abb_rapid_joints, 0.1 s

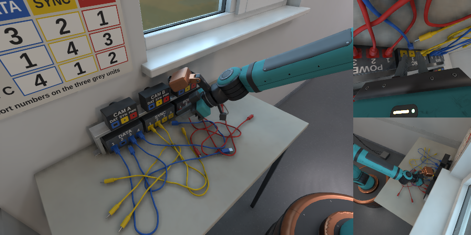R joints -32 5 120 71 25 -90, 622 458 46, 35 69 -63, -89 45 0, 23. Camera 131 655 506, 70 -26 -66, -37 -93 -3
MoveAbsJ [-32.3,4.7,120.5,71.2,24.5,-90.4], vmax, fine, tool0;
g_MoveTo 22.7;

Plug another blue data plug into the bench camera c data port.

MoveAbsJ [-32.6,5.5,120.5,73.1,24.4,-91.9], vmax, fine, tool0;
